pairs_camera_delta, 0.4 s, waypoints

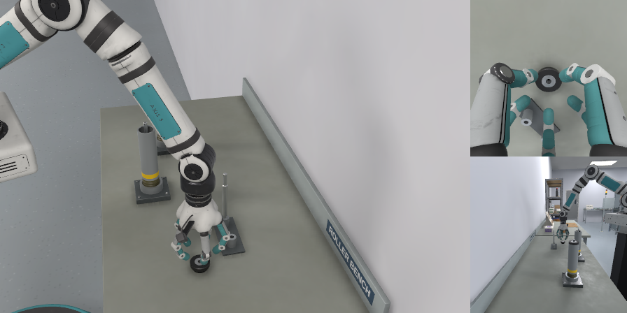R -85 223 1156, -2 84 54, -31 -52 80, 60, tips 0 -38 146, 36 -12 146, 23 31 147, -22 31 147, -36 -12 147. Base. Camera 883, 2 -84 -54

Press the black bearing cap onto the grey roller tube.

position x=-1 y=+14 z=+8 rotation rx=+0.0 ry=+0.0 rz=+0.0 grip=-1 index index_x=+1 index_y=-1 index_z=+0 middle middle_x=+0 middle_y=+1 middle_z=-1 ring ring_x=+0 ring_y=+0 ring_z=-1 little little_x=+0 little_y=+0 little_z=+0 | base forward=+0 left=+0 turn_left=+0.0
